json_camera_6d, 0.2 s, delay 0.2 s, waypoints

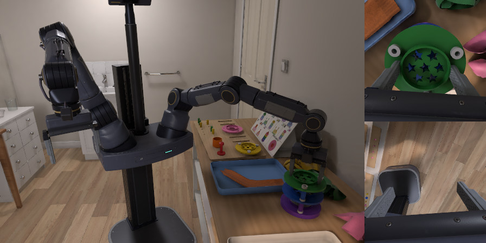R -306 92 686, 3 94 34, -87 19 -46, 110. L 462 206 894, 3 94 34, 81 18 -56, 85. Base. Camera 1410, -3 -94 -34
{"right": {"position": [-0.306, 0.092, 0.686], "rotation": [0.497, 0.283, -0.820, -0.867, 0.191, -0.460], "gripper": 0.110}, "left": {"position": [0.462, 0.206, 0.894], "rotation": [0.586, -0.292, 0.756, 0.810, 0.181, -0.558], "gripper": 0.085}, "base": [0.000, 0.000, 0.000]}

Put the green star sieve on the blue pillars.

{"right": {"position": [-0.306, 0.092, 0.687], "rotation": [0.497, 0.283, -0.820, -0.867, 0.191, -0.460], "gripper": 0.110}, "left": {"position": [0.462, 0.207, 0.894], "rotation": [0.586, -0.291, 0.756, 0.810, 0.180, -0.558], "gripper": 0.098}, "base": [-0.001, 0.000, 0.000]}
